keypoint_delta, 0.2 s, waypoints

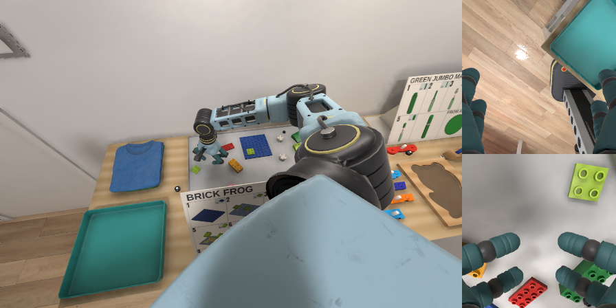R -82 637 417, 1 100 0, -90 1 43, 30, tips 19 -23 109, 19 23 109, -19 23 109, -19 -23 109. L -527 306 -56, 0 100 0, 67 0 74, 112, tips 19 66 131, 19 -66 131, -19 -66 131, -19 66 131. Base. Head -48 55. Camera 676, 0 82 57, 100 0 0

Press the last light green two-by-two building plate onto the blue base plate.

R447506481491501499505499505t500500500i500500500m500500500r500501500 L500500500501500500501500500 B500500500 E502500
